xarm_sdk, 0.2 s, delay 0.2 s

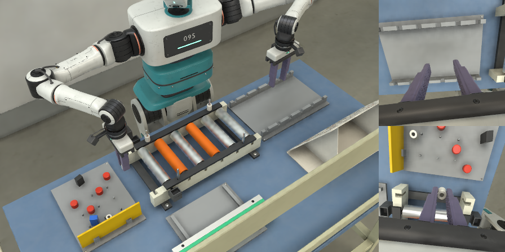R 387 -395 125, -1 0 -100, -100 -8 1, 19. L 331 296 159, 0 0 -100, 16 -99 0, 52. Base. Camera 1257 -589 1248, -60 31 -74, 48 88 -2
right.set_servo_cartesian([387.3, -394.6, 125.1, 179.7, -0.2, -85.6])
right.set_gripper_position(124)
left.set_servo_cartesian([330.7, 295.6, 158.7, -179.9, 0.0, 9.3])
left.set_gripper_position(345)
base.move(0.0, 0.0, 0.0)

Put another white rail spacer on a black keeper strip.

right.set_servo_cartesian([445.8, -317.1, 150.9, 180.1, 0.0, -85.6])
right.set_gripper_position(66)
left.set_servo_cartesian([330.6, 295.6, 158.7, -180.0, 0.1, 9.3])
left.set_gripper_position(341)
base.move(-0.1, 0.0, 0.0)
